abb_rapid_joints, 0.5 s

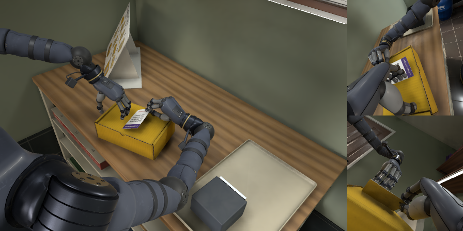R joints 41 11 -16 47 123 -84 -100, 603 -42 994, 8 92 -39, -4 40 92, 0, tips 15 41 123, 23 52 125, 7 51 125, -10 43 56, -22 42 51. L joints 98 36 -109 99 108 -44 -23, 511 60 1006, -2 7 -100, -21 97 7, 65, tips 15 -7 124, 21 -87 125, 4 -87 125, -12 -88 122, -27 -89 109. Torso joints 752. Base. Camera -72 -450 1653, 69 31 -66, 44 -90 3
T_ROB_R: MoveAbsJ [41.0,10.5,-16.4,46.7,123.0,-84.2,-100.1], vmax, fine, tool0;
T_ROB_R: g_MoveTo 0.0;
T_ROB_R: Set_thumb [15.1,40.9,123.4];
T_ROB_R: Set_index [23.0,51.6,124.8];
T_ROB_R: Set_middle [6.7,51.2,124.8];
T_ROB_R: Set_ring [-9.8,43.0,55.5];
T_ROB_R: Set_little [-22.0,42.0,51.0];
T_ROB_L: MoveAbsJ [98.2,36.4,-109.0,99.2,107.6,-43.9,-23.4], vmax, fine, tool0;
T_ROB_L: g_MoveTo 65.1;
T_ROB_L: Set_thumb [15.3,-6.8,124.1];
T_ROB_L: Set_index [20.9,-86.5,125.3];
T_ROB_L: Set_middle [4.2,-87.2,125.2];
T_ROB_L: Set_ring [-12.2,-87.7,121.5];
T_ROB_L: Set_little [-27.5,-89.4,109.2];
Set_torso [752.4];
Set_base [0.0,0.0,0.0];

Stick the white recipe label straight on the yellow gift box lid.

T_ROB_R: MoveAbsJ [41.0,10.5,-16.4,46.4,123.0,-84.4,-100.3], vmax, fine, tool0;
T_ROB_R: Set_thumb [16.8,54.2,118.4];
T_ROB_R: Set_index [22.0,44.4,122.1];
T_ROB_R: Set_middle [5.7,43.5,120.8];
T_ROB_R: Set_ring [-9.8,43.2,55.2];
T_ROB_R: Set_little [-21.7,42.0,51.1];
T_ROB_L: MoveAbsJ [97.9,35.9,-109.0,99.2,107.2,-43.6,-23.2], vmax, fine, tool0;
T_ROB_L: g_MoveTo 65.5;
T_ROB_L: Set_thumb [15.4,-5.9,124.1];
T_ROB_L: Set_index [21.0,-86.9,125.1];
T_ROB_L: Set_middle [4.1,-87.0,125.2];
T_ROB_L: Set_ring [-12.3,-88.0,121.5];
Set_base [0.1,0.0,0.0];
